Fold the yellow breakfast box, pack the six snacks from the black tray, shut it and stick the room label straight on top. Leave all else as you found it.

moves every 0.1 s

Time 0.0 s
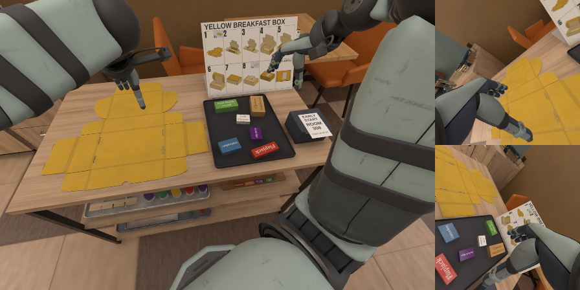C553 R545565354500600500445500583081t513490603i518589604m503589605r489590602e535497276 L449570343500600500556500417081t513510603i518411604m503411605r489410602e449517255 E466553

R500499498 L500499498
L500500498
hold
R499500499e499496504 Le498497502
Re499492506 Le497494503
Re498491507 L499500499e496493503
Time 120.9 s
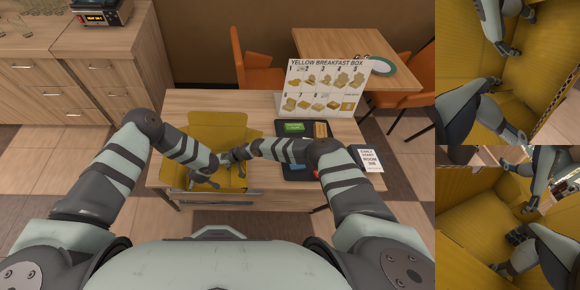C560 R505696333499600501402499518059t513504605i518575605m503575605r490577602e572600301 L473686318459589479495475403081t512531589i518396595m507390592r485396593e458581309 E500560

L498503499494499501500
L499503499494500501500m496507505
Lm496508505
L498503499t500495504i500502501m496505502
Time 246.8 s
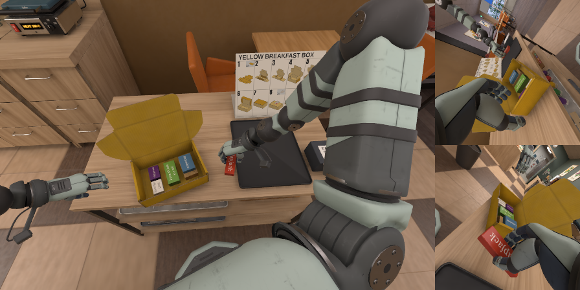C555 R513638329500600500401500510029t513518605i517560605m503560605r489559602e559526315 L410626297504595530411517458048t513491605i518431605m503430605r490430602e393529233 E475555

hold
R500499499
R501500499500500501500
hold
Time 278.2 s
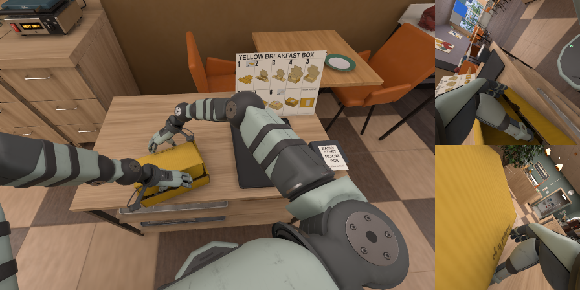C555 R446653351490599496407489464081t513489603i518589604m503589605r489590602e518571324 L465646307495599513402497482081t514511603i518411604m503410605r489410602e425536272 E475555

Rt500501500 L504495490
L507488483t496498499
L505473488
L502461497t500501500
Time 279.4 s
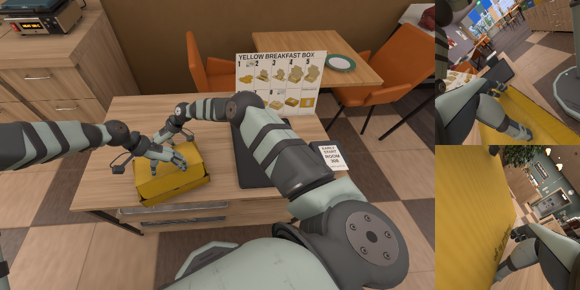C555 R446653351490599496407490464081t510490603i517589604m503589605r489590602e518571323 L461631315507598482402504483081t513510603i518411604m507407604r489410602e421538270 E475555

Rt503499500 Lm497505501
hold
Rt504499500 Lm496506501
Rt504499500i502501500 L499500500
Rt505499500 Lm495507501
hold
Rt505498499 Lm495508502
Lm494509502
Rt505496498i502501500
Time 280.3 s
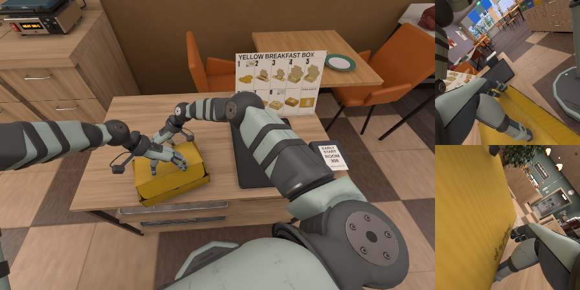C555 R446653351490599496407489464081t513489603i517589604m503589605r489590602e518571324 L461631315507598482402504483081t513510603i518411604m506408605r489410602e420538271 E475555

Rt504496498 Lm494510501
Rt504495498 Lm493510501
L498501501
Rt503496498i503500500 L498501501501498501500m493511501
Rt502497498
Rt501498499 Lm492511501
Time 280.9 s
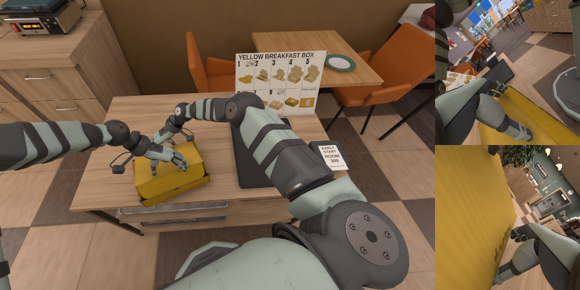C555 R446653351490599496407489464081t513486601i517589604m503589605r489590602e518572324 L461631315508598483401505484081t513510603i518411604m505409605r489410602e420539271 E475555

Rt503499499 Lm493512501
Rt503499499
Rt502498499 Lm493512501
Rt499498499 Lm493512502
Rt502498500
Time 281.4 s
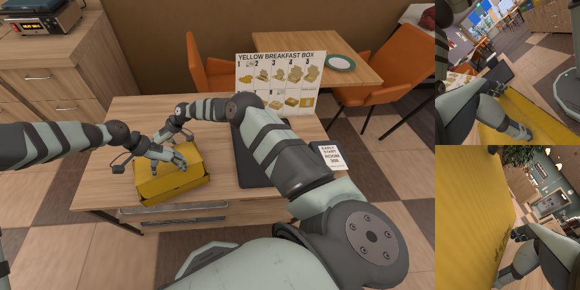C555 R446653351490599496407489465081t512487601i517589604m503589605r489590602e518571324 L461631315508598483401505484081t513510603i518411604m504410605r489410602e420539271 E475555

Rt502499500i504501500
hold
Rt500501501 Lm494512501
Rt503501501
Rt503501501
Rt504501500
Rt502502500
hold
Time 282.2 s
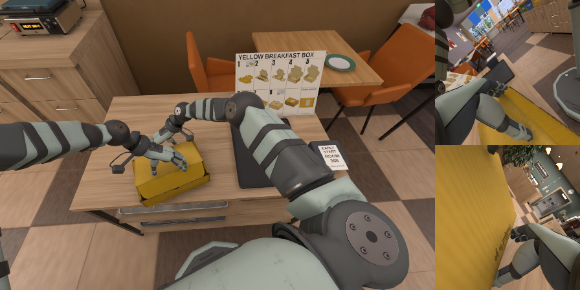C555 R446653351490599497407490465081t512488602i518590604m503589605r489590602e518571324 L461631315508598483401505484081t513510603i518411604m503410605r489410602e420539271 E475555

Rt503501501
Rt503501501i503499500
Rt500502501
Rt502502501
Rt504501501
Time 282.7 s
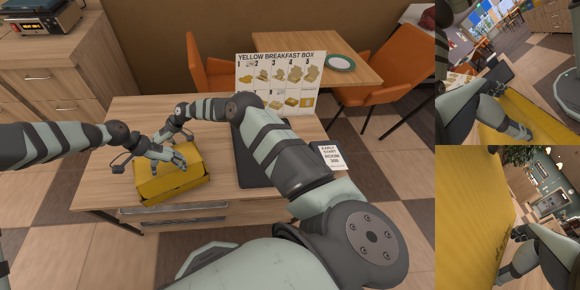C555 R446653352491599497407490465081t511490603i518588604m503589605r489590602e518571324 L461631315508598483401505484081t513510603i518411604m503411605r489410602e420539271 E475555

Rt503501500
Rt504501500i503501500
hold
Lm494510500
Rt503508502i501494502m500498500r500498500 L497503502
Rt501511502i500490502m500495500r500494500 L497511503502496502500
Rt501513502i500487501m500491500r500491500 L498519502504495503500
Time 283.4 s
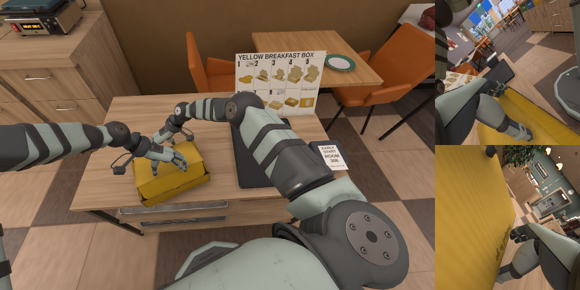C555 R446653352490599497407490464075t509497604i516584605m503586605r489586602e518571324 L462632316509598485402506483081t513510603i518411604m505412604r489410602e420539271 E475555

Rt503513501i501487501m500490500r500490500 L499525499506495505500
Rt504511500i502488500m500489500r500490500 L500533495507496507500m492508503
Rt506511500i502488500m500489500r500490500 L500531498507497507500m492510503
Rt506512501i502488500m500489500r500489500 L498523499507497506500m491510502
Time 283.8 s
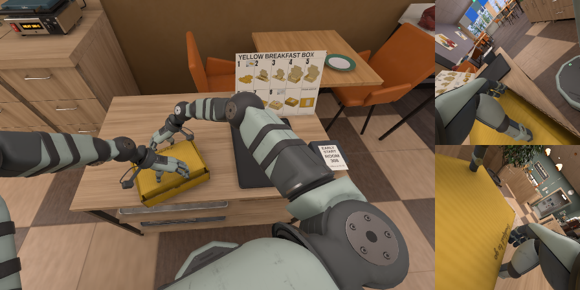C555 R446653352490599496407489464050t507509604i517572605m503572605r490573602e518572323 L462643314504600494402503482081t513510603i518411604m505411605r489410602e422541273 E475555

Rt506513501i501487500m500489500r500489500 L498520499507497505500
Ri501488501m500489500r500489500 L498518500507497505500
Ri501488500m500495500r500495500 L497510502
R504499497t505503500i501495500m500495500r500495500 L495502502m493508501
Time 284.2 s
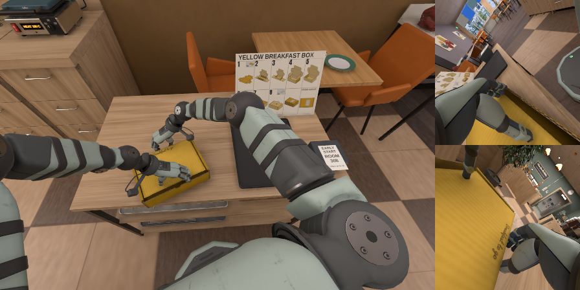C555 R446653352490599497407489464033t507517604i516564606m504561605r490562602e518572324 L463648313502600500402502482081t513511603i518409604m503411606r489410602e423543275 E475555

R514486508t505504500i501493500m500496500r500496500 L496490503
R525472519t506510498i501492498m500496499 L495477502i500502501
R533465522500502503500t506526491i501481495m500492497 L490469497502495501500e491477484
R536466520500506507500t506538481i500476491m500487495 L484473488501493500500m501496499e485478480
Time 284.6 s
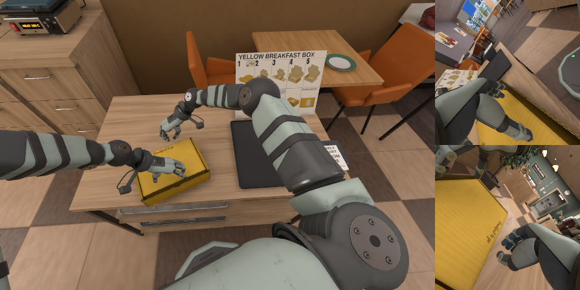C555 R457641359487599496407487467004t514536600i517550603m504554604r490558602e525564326 L459638312500600501403500477081t513510603i518411604m498418607r488411602e422536270 E475555

R537473515499510510500t504526488i500484495m500491497 L471484481500489500500m503493499e479483477
R536478511498512512500t499480507i500510504m500506503 L460493476500485500500m503493499
R537480509498513512500t499477508m500510504 L456496475500484500500m502496499
R537480507499513512500 L457496475500485500500m503498500
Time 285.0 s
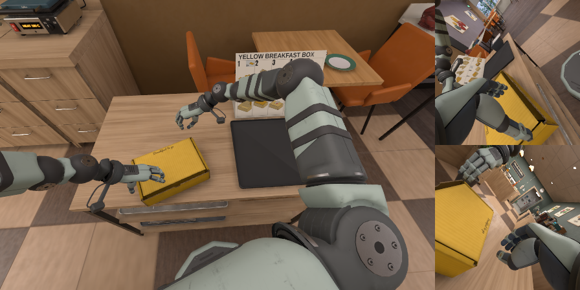C555 R473631365469595498406470485017t513526604i518556605m503556605r490558602e545555328 L442635303500600501410501457081t513510603i518411604m501411605r489410602e412529258 E475555

R538483504499513513500 L457496474500485499500
R538487501498513513500i500501500 L457496473501484499500
R537493497498513513500 L457497473501485500500
R538499493499513513500 L457498473500485500500
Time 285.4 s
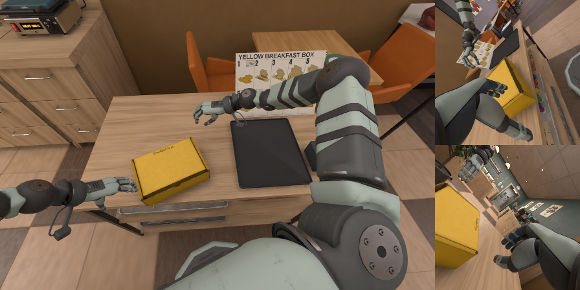C555 R488627366451587504413451504023t513521604i518557606m503557605r490558602e565553326 L423633292501600503422502437081t513510603i518411604m503410606r489410602e401526244 E475555

R538502491499512513500e545515488 L457498474500485500500
R540503489498513513500 L456498474500484500500
R540503488498513513500 L456497475500484500500
R538503487499513513500 L456496476500485499500
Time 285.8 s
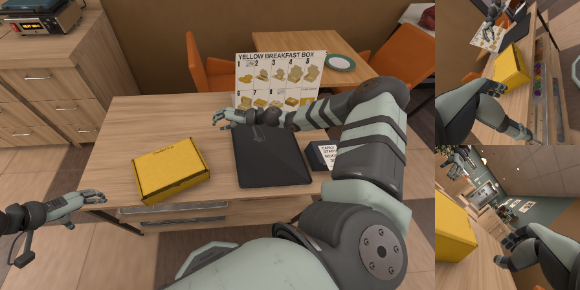C555 R505628362437576514427435521024t513521604i518557606m503557605r490558602e585559320 L404632281501600503439503420081t513510603i518411604m503410606r489410602e394525229 E475555

R537505488499513513500 L457496476500485499500
R536505489498513513500 L457497476500485500500
R537505489498513513500 L456496476500484500500
R537504489499512513500 L460496478500486500500
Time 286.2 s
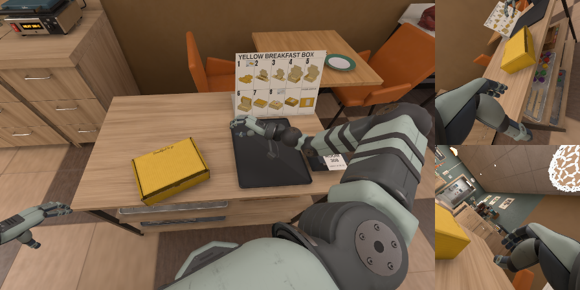C555 R521630357427563526446424536024t513521604i518557606m503557605r490558602e598568311 L385631271501600504460504409081t513510603i518411604m503410606r489410602e391526216 E475555

R537504489499512513500 L476498487500492500500
R534504491499512511500
R521503495499507507500
hold
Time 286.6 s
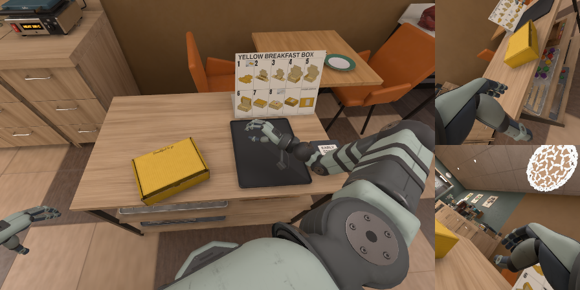C555 R532631355423554535462418543024t513521604i518557606m503557605r490558602e603575305 L381630269501600504463504407081t513510603i518411604m503410606r489410602e391526213 E475555

hold
hold
hold
hold
hold
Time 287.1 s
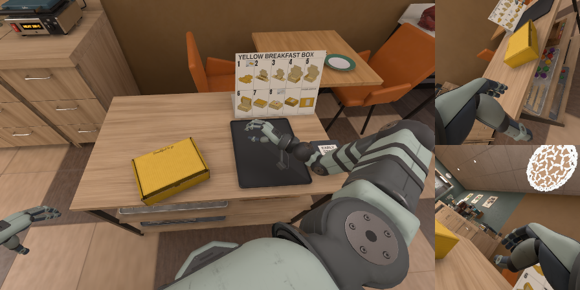C555 R531631355423554534462418543024t513521604i518557606m503557605r490558602e603575306 L381631269501600504463504407081t513510603i518411604m503410606r489410602e391526213 E475555

L500499499
hold
R499499499
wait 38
B500500499
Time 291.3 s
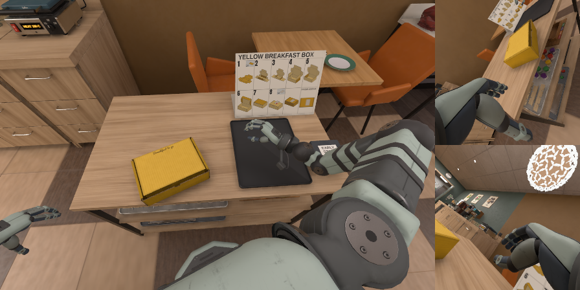C555 R531631355423554534462418543024t513521604i518557606m503557605r490558602e603575306 L381630269501600504463504407081t513510603i518411604m503410606r489410602e391526213 E475555

B500500492
B500500479
B500500466
B500500455
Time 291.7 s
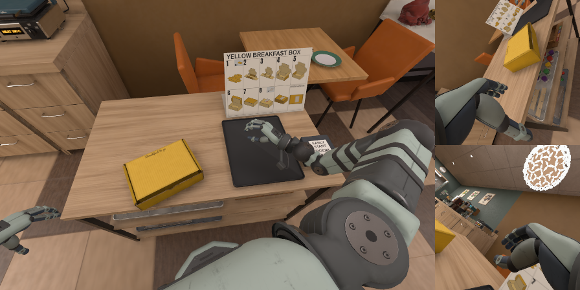C555 R531631355423554534462418543024t513521604i518557606m503557605r490558602e602575307 L381630269501600504463504407081t513510603i518411604m503410606r489410602e391526211 E475555

B500500446
B500500438
B500500431
B500500426
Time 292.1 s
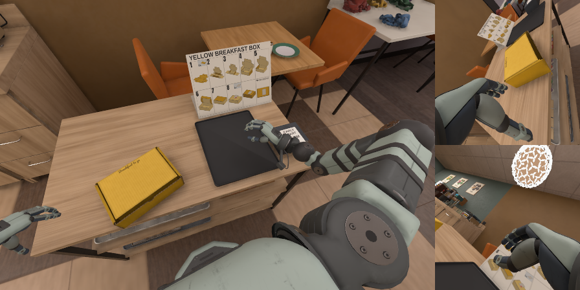C555 R531631355423554534462418543024t513521604i518557606m503557605r490558602e601575308 L381630269501600504463504407081t513510603i518411604m503410606r489410602e391526210 E475555

B500500425
B500500426
B500500429
B500500433
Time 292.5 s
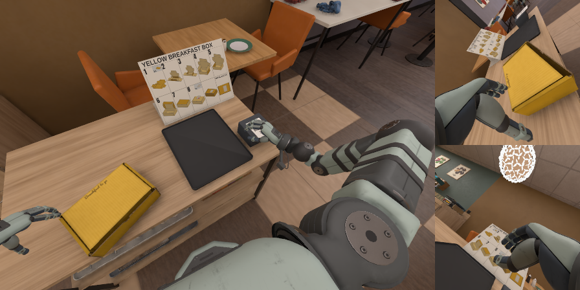C555 R531631355423554534462418543024t513521604i518557606m503557605r490558602e601575308 L381630269501600503463504407081t513510603i518411604m503410606r489410602e391526210 E475555

B500500440
B500500449
R500499499 B500500459
B500500472
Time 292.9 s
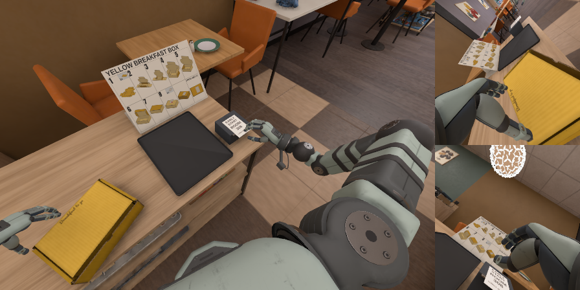C555 R531631355423554534462418543024t513521604i518557606m503557605r490558602e602575307 L381630269501600503463504407081t513510603i518411604m503410606r489410602e391526212 E475555

B500500484
hold
hold
hold
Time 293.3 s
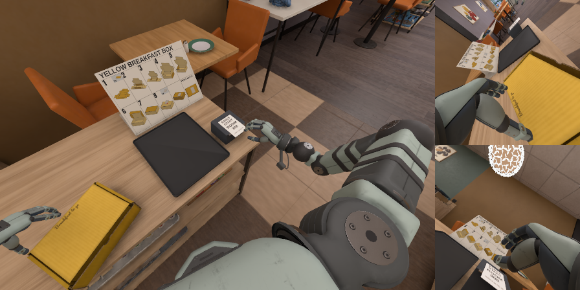C555 R531631355423554534462418543024t513521604i518557606m503557605r490558602e603575306 L381630269501600503463504407081t513510603i518411604m503410606r489410602e391526213 E475555

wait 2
E504500
E523500
E554500
E582500
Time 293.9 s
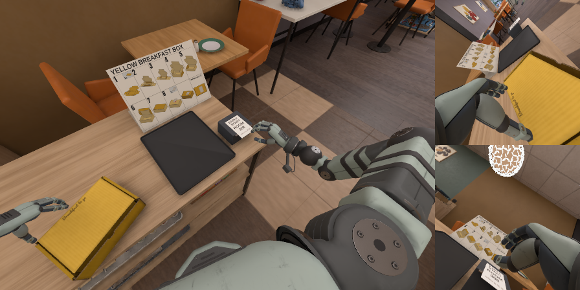C555 R542631352426554541466418546024t513521604i518557606m503557605r490558602e609575297 L385630280501600503455504411081t513510603i518411604m503410606r489410602e390526223 E480555

E596500
E588500
E561500
hold
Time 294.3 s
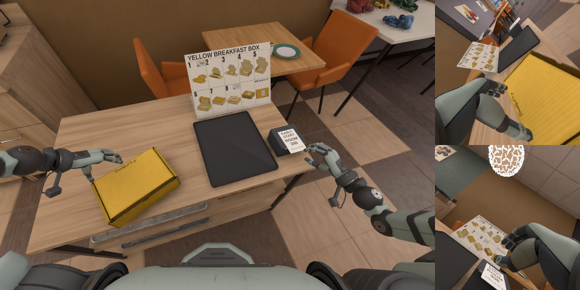C555 R584631329446554565485418555024t513521604i518557606m503557605r490558602e626575253 L411630319503600503426504433081t513510603i518411604m503410606r489410602e395526264 E501555

hold
hold
hold
hold
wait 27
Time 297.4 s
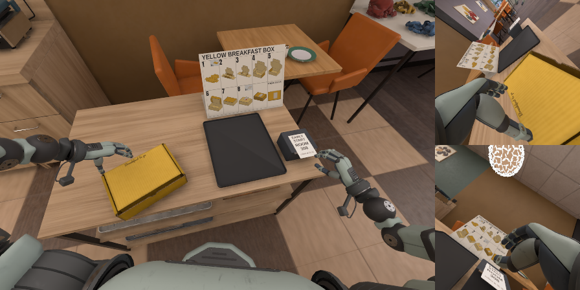C555 R588631325449554567487418556024t513521604i518557606m503557605r490558602e627575247 L415630323503600503423504436081t513510603i518411604m503410606r489410602e396526269 E504555

R508513503502500500500 Lt500493502i500502501m500502500r500502500
R516527506503500500500e490531522 Lt500489502i500505501m500506500r500506500
R516533507503500501500e487541518 Lt500487501i500508501m500509500r500509500
R514531508504501501500e486544508 Lt500488500i500510500m500510500r500510500
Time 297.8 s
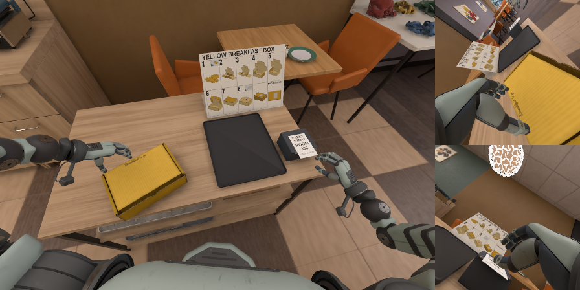C555 R593640327449551569488416553024t513521604i518557606m503557605r490558602e623586254 L415631323503600502423504436071t513500605i518417606m504416606r489416602e396526269 E504555

R506525511504501501500e486541503 Lt500490500i500510500m500511500r500510500
R500519513504501501500e485535503 Lt500490500i500510500m500511500r500510500
R498510509e490521503 Lt500489500i500510500m500511500r500511500
Lt500489500i500511500m500511500r500511500
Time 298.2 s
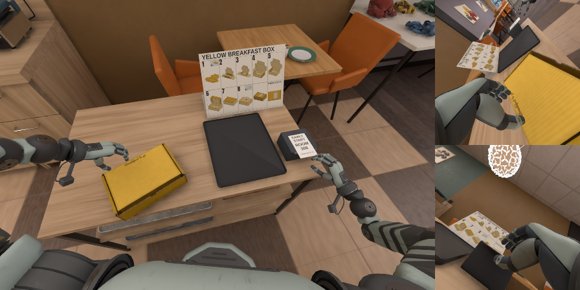C555 R594648333449547572489413549024t513521604i518557606m503557605r490558602e618600255 L415630323503600503423504436045t513487605i518430606m504429606r489429602e396526269 E504555

R500500500 Lt500497500i500511500m500511500r500511500
Lt500497500i500505500m500506500r500505500
Lt500500499r500504500
Lt500490498i500506499m500503499
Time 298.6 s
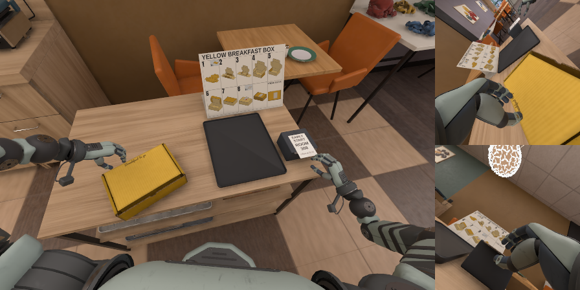C555 R595649333449547572489413549024t513521604i518557606m503557605r490558602e618600255 L415630323503600503423504436031t513482605i518439606m504439606r489439602e396526269 E504555

Lt499500500i500502500m500502500r500501500
L500500500t500499500i500502500m500502500r500501500
Lt500502501i500499500
hold
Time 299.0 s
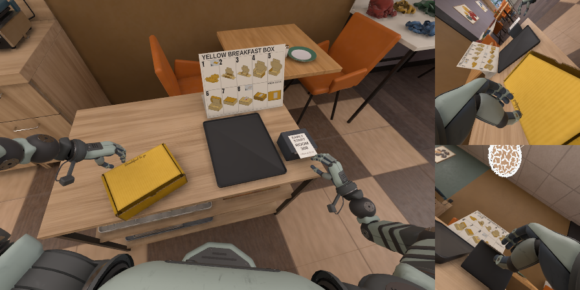C555 R595649333449547572489413549024t513521604i518557606m503557605r490558602e618600255 L415630323503600503423504436026t512480604i518442605m504441605r489440602e397526269 E504555

hold
hold
R498499505
R497499511e497504502
R496499514e497506501
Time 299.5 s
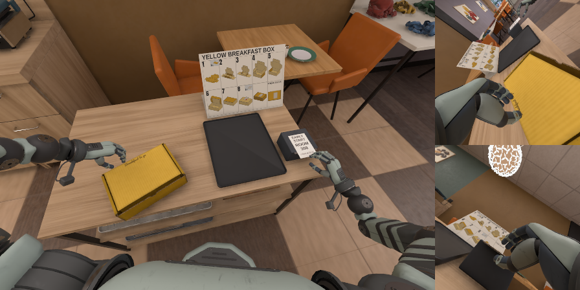C555 R594649336449547572489413549024t513521604i518557606m503557605r490558602e617601255 L415631323503600503423504436026t513480605i518441605m504441605r489441602e396526269 E504555

R496500514e496507502
R496501515e495507504
R497500514e495506504
R498499508e497504502
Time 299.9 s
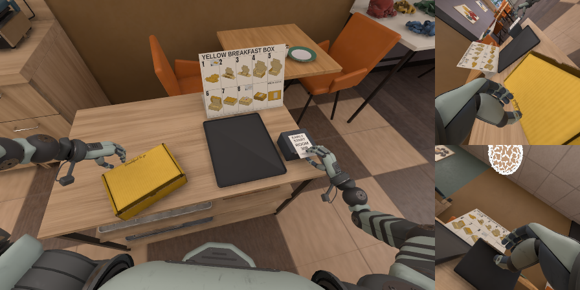C555 R592649342449547572489413549024t513521604i518557606m503557605r490558602e615603256 L415630323503600503423504436026t513480605i518441605m504441605r489441602e397526269 E504555

hold
hold
hold
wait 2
R501499500
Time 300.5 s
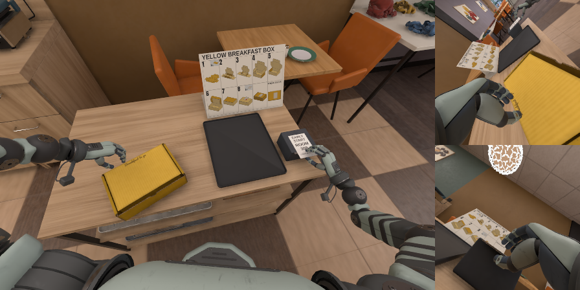C555 R592649343449547572489413549024t513521604i518557606m503557605r490558602e615604256 L415631323503600503423504436026t513480605i518441605m504441605r489441602e396526269 E504555

hold
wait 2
Rt500504500i500495500m500496500r500496500
Rt500505500i500494500m500495500r500495500
Rt500505500i500494500m500495500r500495500
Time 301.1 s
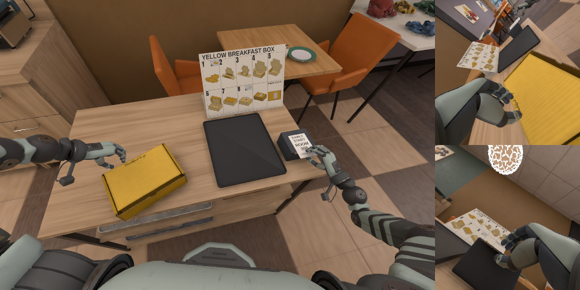C555 R593649343449547572489413549017t513524604i518554606m503554605r490555602e615604257 L415631323503600503423504436026t513480605i518441605m504441605r489441602e396526269 E504555

Rt500504500i500493500m500495500r500494500
Rt500504500i500494500m500495500r500495500
Rt500504500i500493500m500495500r500494500
Rt500504500i500494499m500494500r500494500
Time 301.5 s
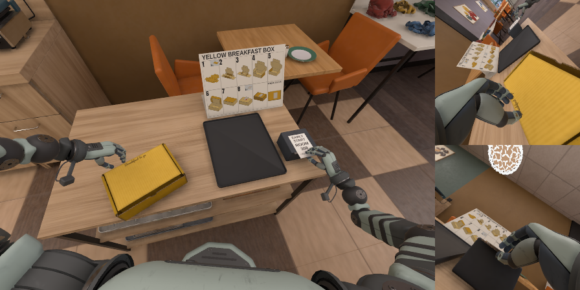C555 R593649343449547572489413549006t513529605i518547606m503548606r490549602e615604257 L415631323503600503423504436026t513480605i518441605m504441605r489441602e396526269 E504555

Rt500505500i500495499m500494500r500494500
Rt500505500m500495500
Rt500504499i500498499m500499499r500498499
Rt501508497i499495498m500498498r500496498
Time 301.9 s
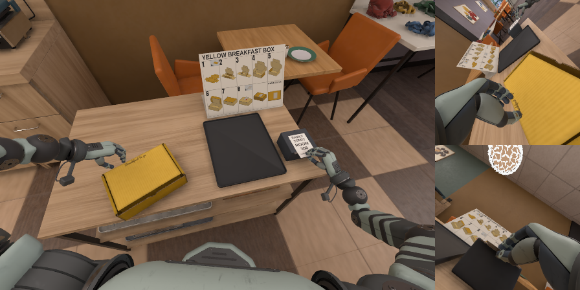C555 R593649343449547572489413548001t513530605i518543606m503545607r489545603e615604257 L415631323503600503423504436026t513480605i518441605m504441605r489441602e397526269 E504555

Rt501512495i499493497m500497497r501496498
hold
Rm500496498
hold
hold
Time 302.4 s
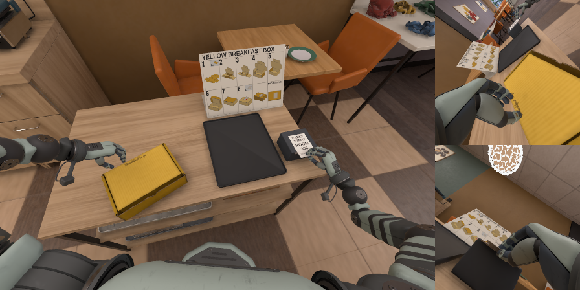C555 R593648343449547572489413548000t513532604i517542605m503545605r490545603e615604257 L415631323503600503423504436026t513480605i518441605m504441605r489441602e397526269 E504555

R499495495500500500500
R499488491501500500500
R501478487504500501500e512487487
R501467486508500502500e512487485
